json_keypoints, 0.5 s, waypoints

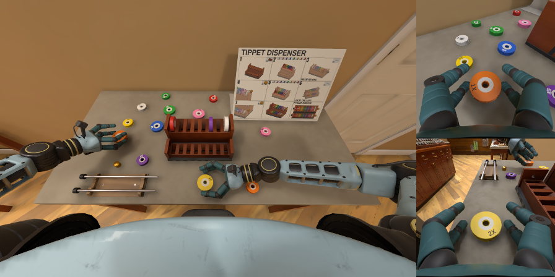R 254 11 32, -8 94 -32, 100 9 1, 69, tips 19 -43 131, 19 43 131, -19 42 131, -19 -43 131. L 446 382 53, 71 -50 -50, -58 -81 0, 54, tips 19 35 131, 19 -35 131, -19 -36 131, -19 36 131. Base. Head 0 58. Camera 121 1 540, 53 0 -85, 0 -100 0
{"right": {"points": [264.4, -102.2, 70.9, 209.9, 6.8, 31.7, 298.9, 14.9, 32.2], "thumb": [18.6, -43.0, 131.0], "index": [18.6, 42.5, 130.8], "middle": [-18.6, 42.4, 131.3], "ring": [-18.6, -42.9, 131.2]}, "left": {"points": [361.8, 442.1, 113.2, 425.0, 351.7, 53.3, 468.0, 412.0, 53.4], "thumb": [18.6, 35.2, 130.8], "index": [18.6, -35.0, 130.7], "middle": [-18.6, -35.9, 131.2], "ring": [-18.6, 35.7, 131.2]}, "base": [0.0, 0.0, 0.000], "head": [0.001, 1.014]}

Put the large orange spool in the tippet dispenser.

{"right": {"points": [264.2, -102.3, 71.0, 209.5, 6.7, 31.8, 298.8, 14.8, 32.3], "thumb": [18.5, -43.2, 131.0], "index": [18.6, 42.8, 130.8], "middle": [-18.6, 41.9, 131.3], "ring": [-18.6, -44.0, 131.2]}, "left": {"points": [366.8, 399.2, 159.6, 424.8, 316.7, 84.6, 470.0, 375.6, 91.8], "thumb": [18.6, 35.5, 130.8], "index": [18.6, -35.4, 130.8], "middle": [-18.6, -32.4, 131.2], "ring": [-18.6, 32.7, 131.2]}, "base": [-0.1, -0.1, 0.000]}
